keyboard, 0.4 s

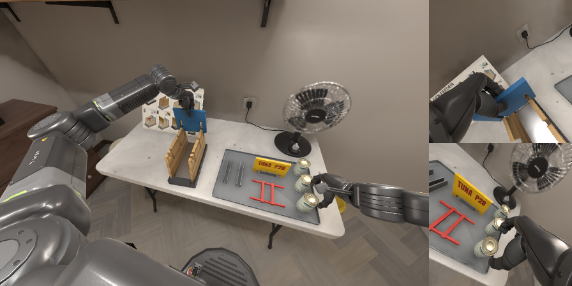R 372 512 232, 0 100 0, 26 0 97, 68, tips 15 6 124, 24 88 126, 7 89 125, -10 40 66, -21 39 60. L -121 383 575, 5 100 -1, -28 0 -96, 7, tips 16 -34 125, 22 -57 127, 3 -55 125, -10 -40 66, -21 -39 59. Base. Head 20 43. Camera 646, -1 72 70, 100 1 0

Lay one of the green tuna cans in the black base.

R> x1 L> f35 x7
